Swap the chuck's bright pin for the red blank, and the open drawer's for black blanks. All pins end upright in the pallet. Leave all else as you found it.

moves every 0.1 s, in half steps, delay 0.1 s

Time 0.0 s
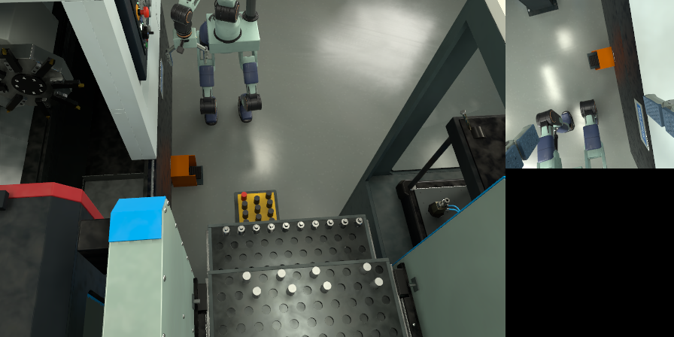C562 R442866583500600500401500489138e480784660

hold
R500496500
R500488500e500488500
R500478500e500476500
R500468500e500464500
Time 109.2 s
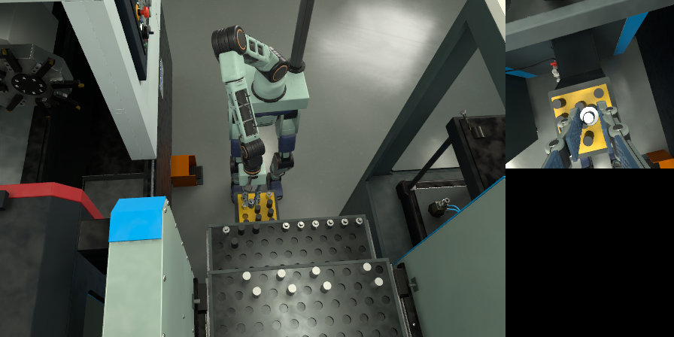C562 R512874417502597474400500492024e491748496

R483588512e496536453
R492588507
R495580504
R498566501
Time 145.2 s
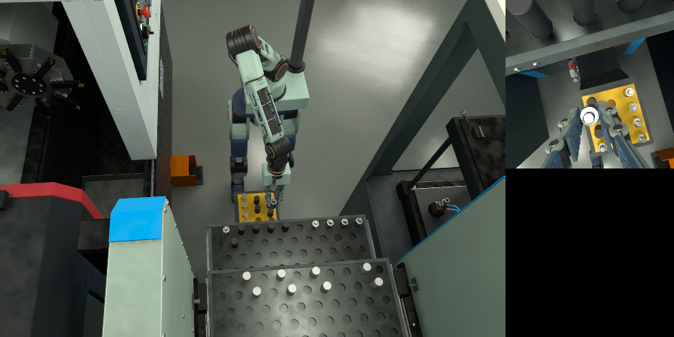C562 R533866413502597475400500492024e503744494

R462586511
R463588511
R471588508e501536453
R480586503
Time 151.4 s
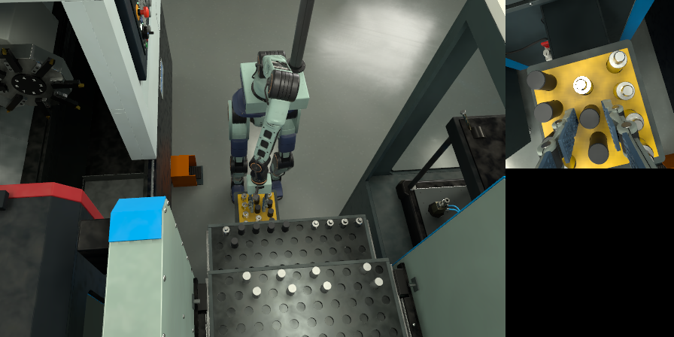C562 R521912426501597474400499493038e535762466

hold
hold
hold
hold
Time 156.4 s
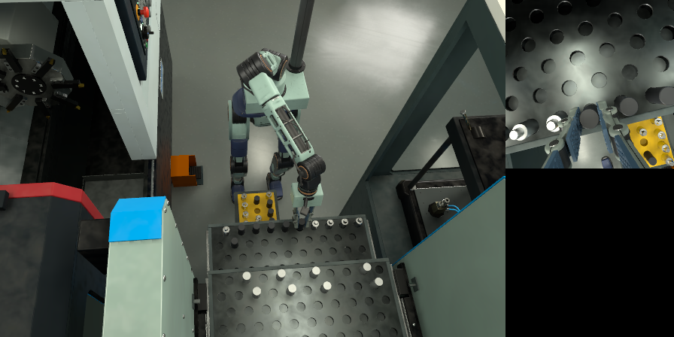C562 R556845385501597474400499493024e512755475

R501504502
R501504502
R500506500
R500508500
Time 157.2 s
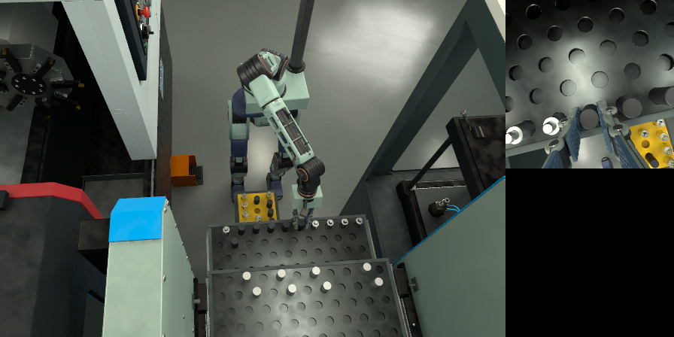C562 R556849385501597474400499493024e512756474

R500502500
R500502500
R500504500
R500506500
R500498500
hold
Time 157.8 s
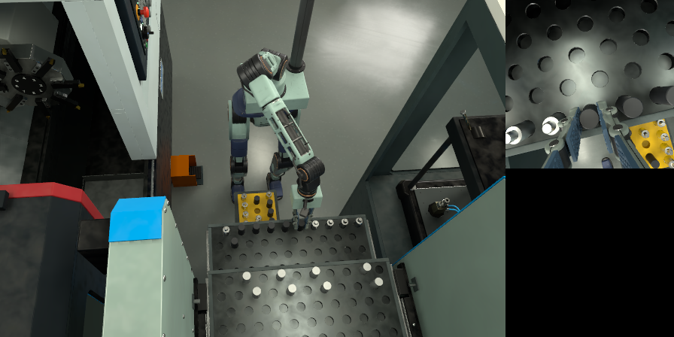C562 R556849385501597474400499493024e512756474

hold
hold
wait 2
R500500500500500500515
R500500500500500500510
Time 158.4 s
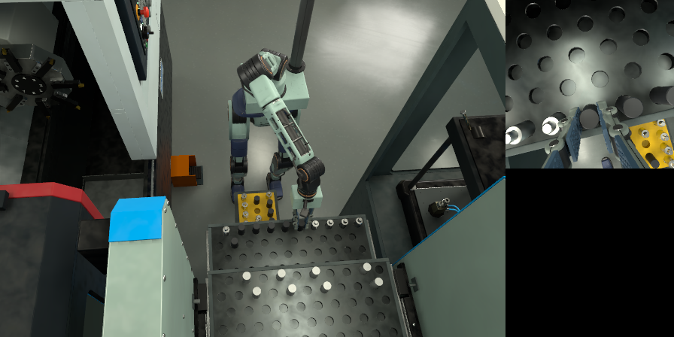C562 R556849385501597474400499493024e512756474

hold
hold
R500496500
R500486500
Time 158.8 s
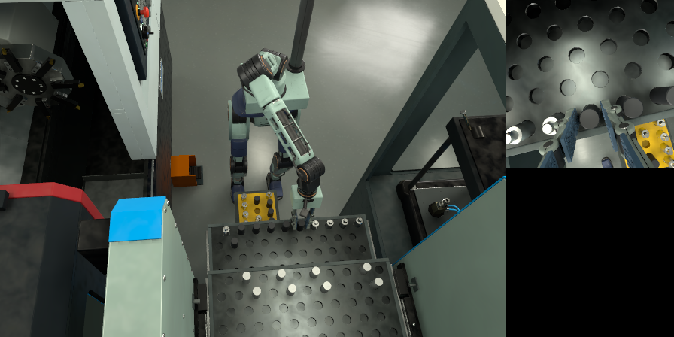C562 R556849385501597474400499493034e512756474

R500472500500500500504
R500460500
R511458500
R530466502
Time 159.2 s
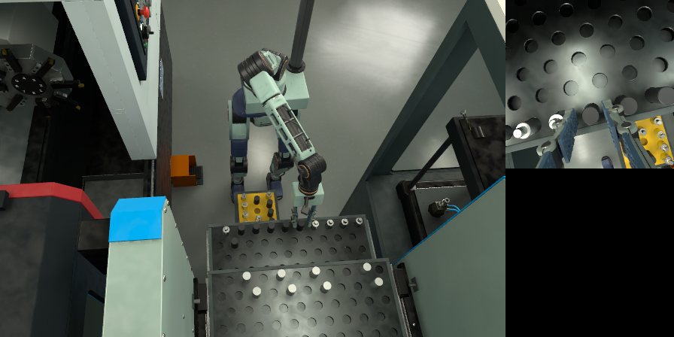C562 R556842385501597474400499493038e513754476

R550482504
R563500503
R554520504
R528538501e509514484
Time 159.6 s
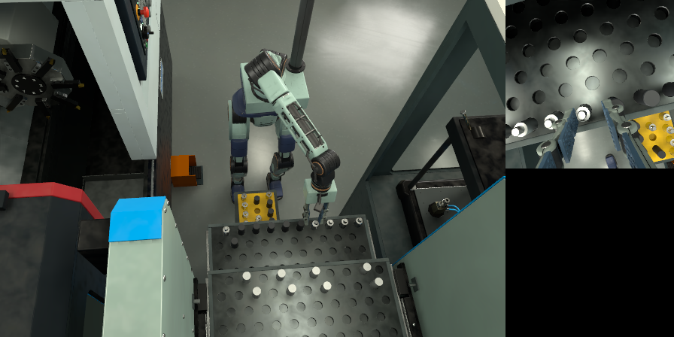C562 R567840386501597474400499493038e518754475

R506544500
R500540500
R500528500
R500518500
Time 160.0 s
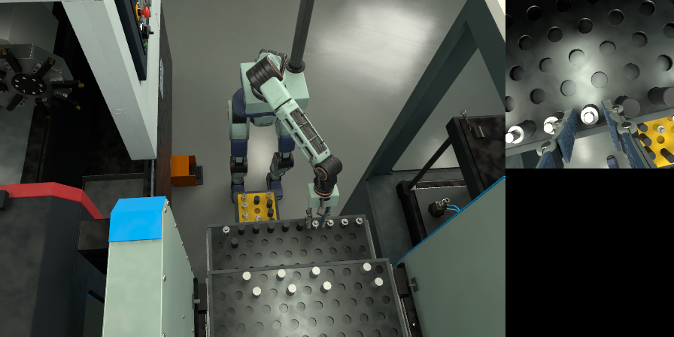C562 R569848386501597474400499493038e520756472

hold
R500502500
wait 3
R500500500500500500476
hold
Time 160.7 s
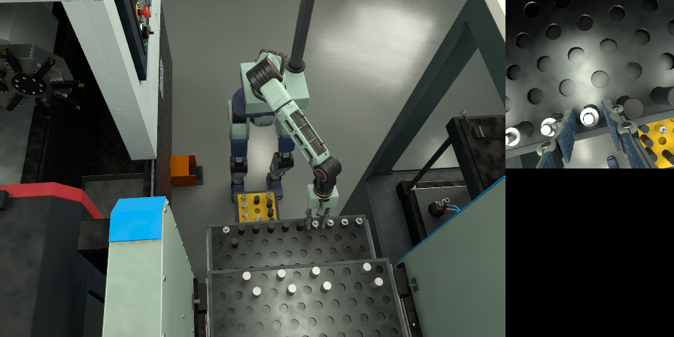C562 R569850386501597474400499493038e520757471

hold
hold
hold
hold
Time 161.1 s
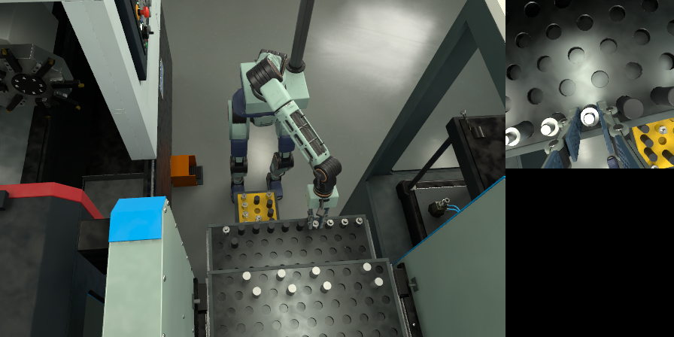C562 R569850386501597474400499493024e520757471

hold
hold
R500496500
R500494500
R500490500
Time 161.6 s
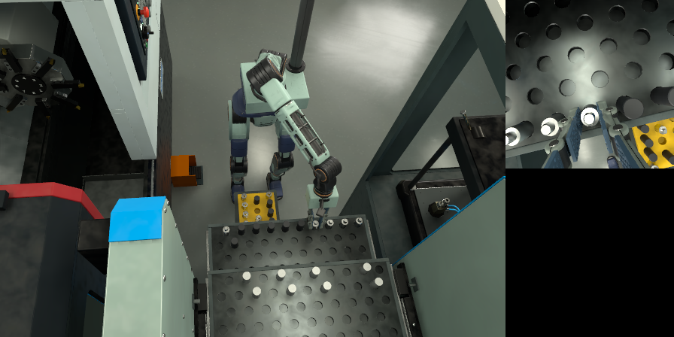C562 R569850386501597475400499493024e520757471

R501488502
R501486502
R499482503
R498478501
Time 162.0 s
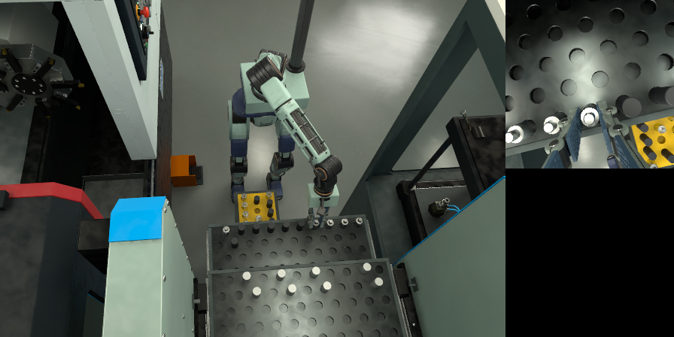C562 R569848386501597474400499493024e520756472

R498472501
R501462502
R500454506
R493456522e489480523
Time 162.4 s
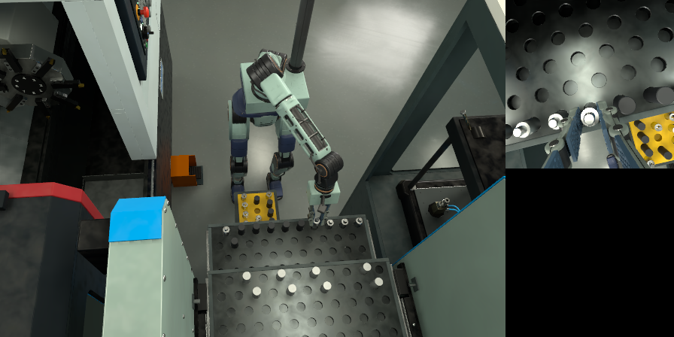C562 R569842386501597474400499493024e520754474

R482466538
R469486562
R462502579
R459514582
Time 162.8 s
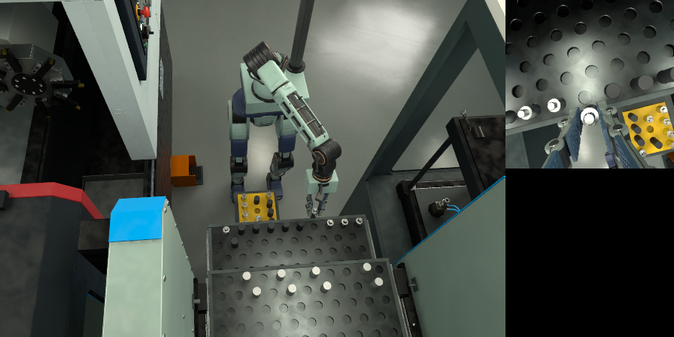C562 R565835394501597474400499493024e516747482

R457522577
R455534565e481476549
R452544551
R447558538
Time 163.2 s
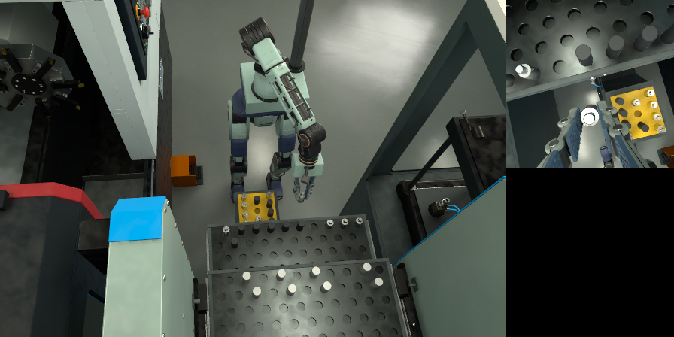C562 R556840411501596474400499493024e512739497

R449564529
R445574524
R445576519
R443578520e473518484
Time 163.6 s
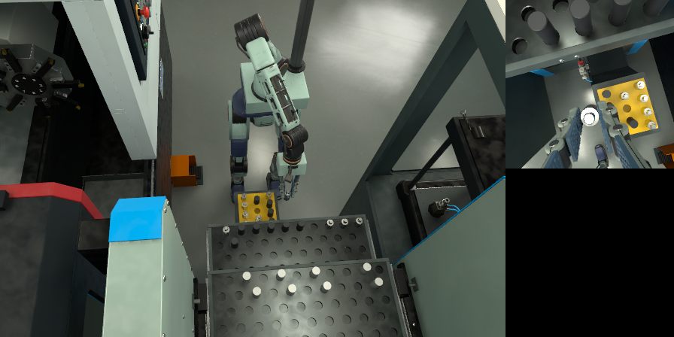C562 R544854417501597474400500493024e508739499

R444576522
R445574524
R448574522
R450578522
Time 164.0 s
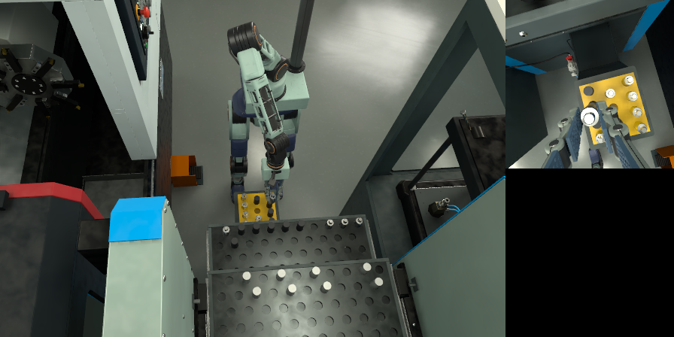C562 R532871422502597474400500492024e503743495

R456580520e495526461
R467584516
R480582509
R491576505e555530438
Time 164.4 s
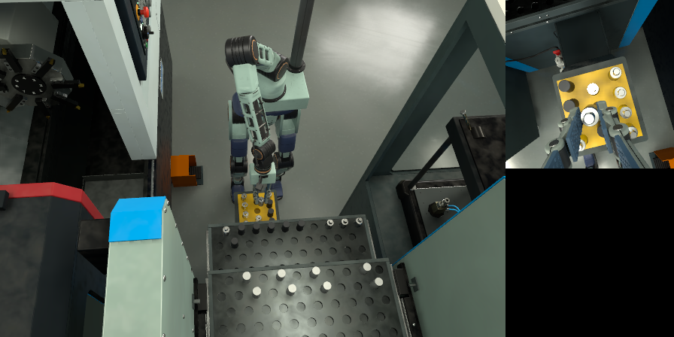C562 R523889425502597474400500492024e502749486

R497566503e565528443
R499552503e524532460
R499538503
R497524499
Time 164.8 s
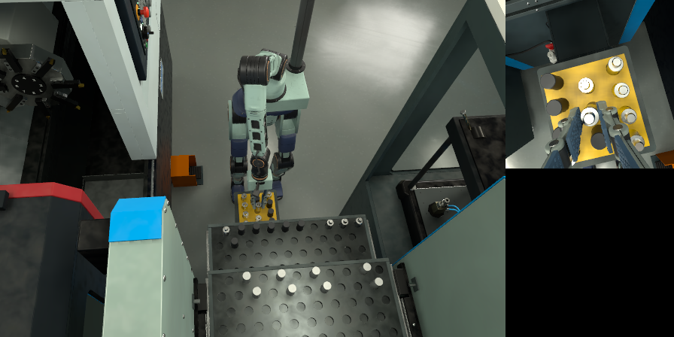C562 R522904426502597475400500492024e511756475

R499512498
R502504499
hold
hold
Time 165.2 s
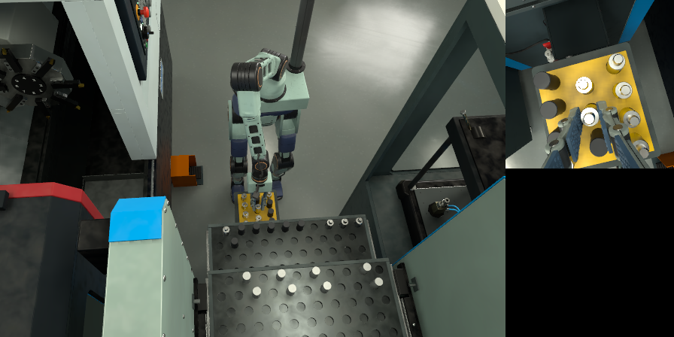C562 R522908426501597474400499493024e506760473

hold
hold
R498500501
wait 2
R500502500
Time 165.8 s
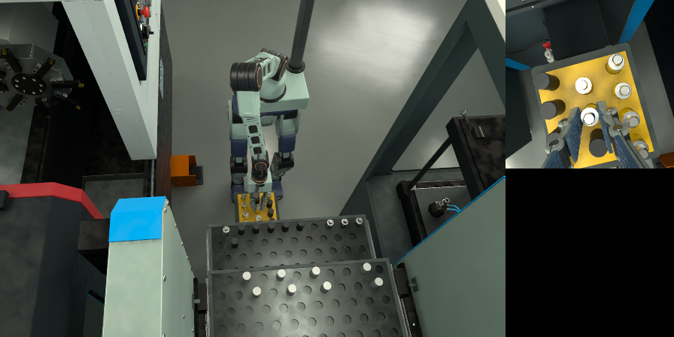C562 R521908426501597474400499493024e506760473

R500504500
R500504500
R501506502
R501508502
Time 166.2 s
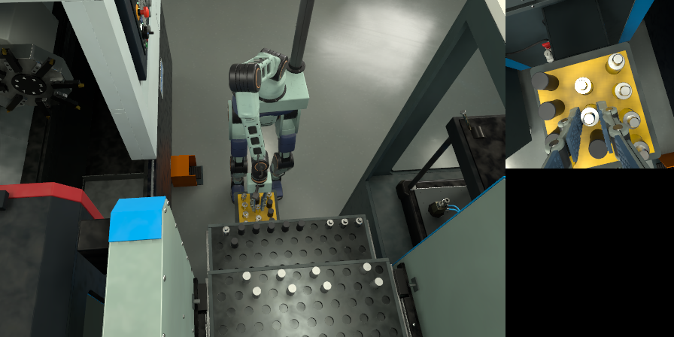C562 R521909426501597474400499493024e505761472

R500510500
R499510498
R498508501
R498508501
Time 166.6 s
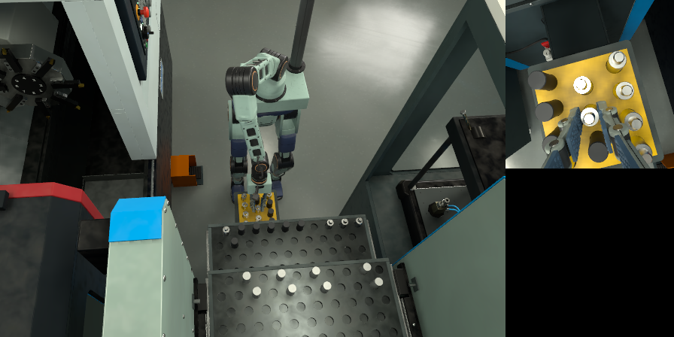C562 R521912426501597475400499493024e502763472

R500506500
R500504500
R500502500
R500502500
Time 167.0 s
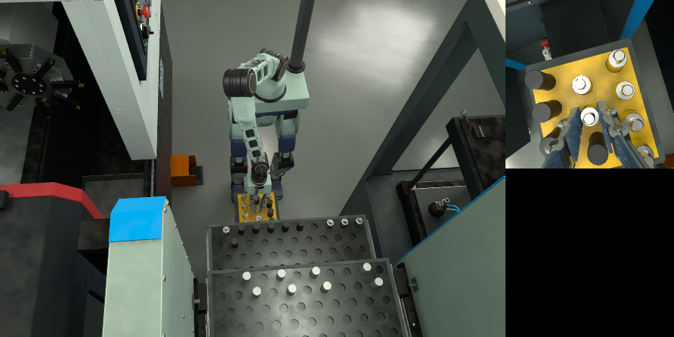C562 R521913426501597474400499493024e500765471

R500502500
R500504500
R500500500
hold
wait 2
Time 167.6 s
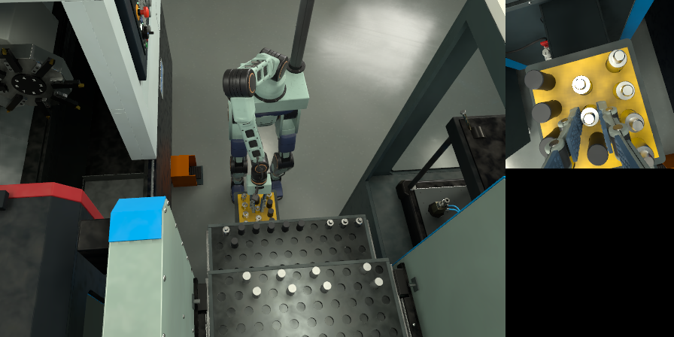C562 R521913426501597474400499493024e500765471

hold
hold
R500500500500500500515
R500500500500500500510
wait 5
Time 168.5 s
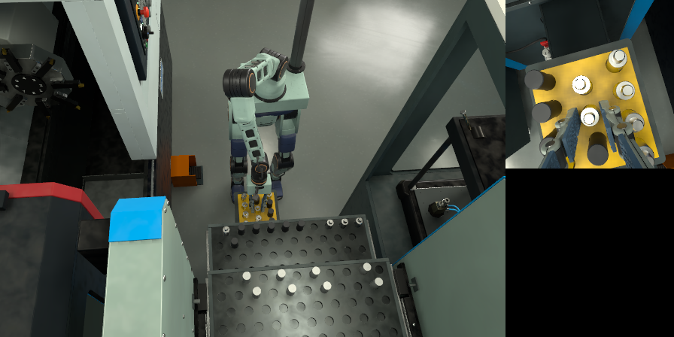C562 R521913426501597474400499493034e500765471

R500494500
R500484500500500500504
R500472500
R500462500
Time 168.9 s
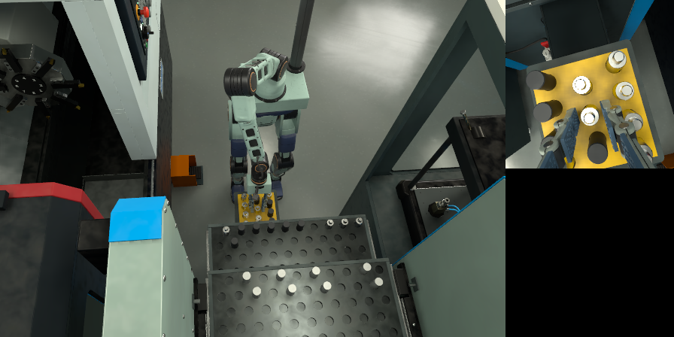C562 R521912426501597474400499493034e501763472

R501458508
R502460523
R498480541
R494502555
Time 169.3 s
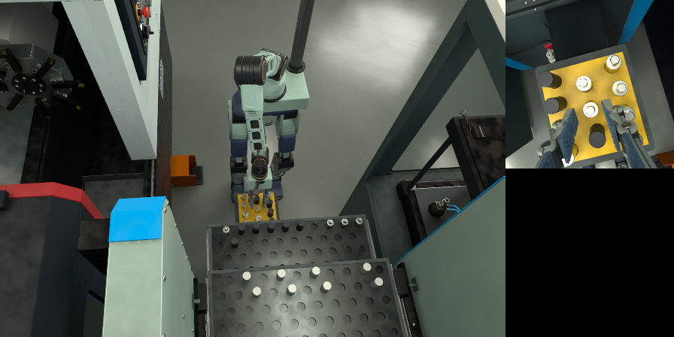C562 R521903428501597474400499492038e509754477

R494522544
R497536522
R499538504
R500532500
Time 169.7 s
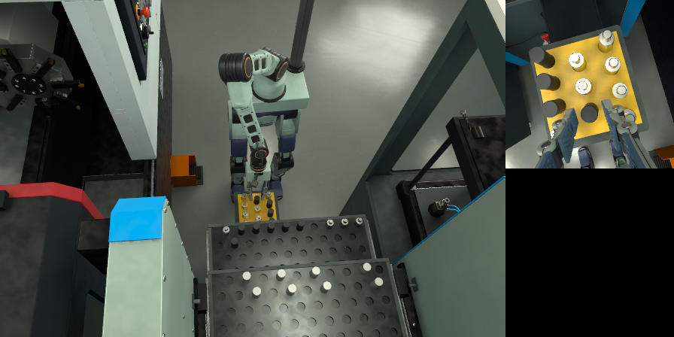C562 R520906437501597474400499493038e496758479

R500522500
R501514502
R500506500
hold
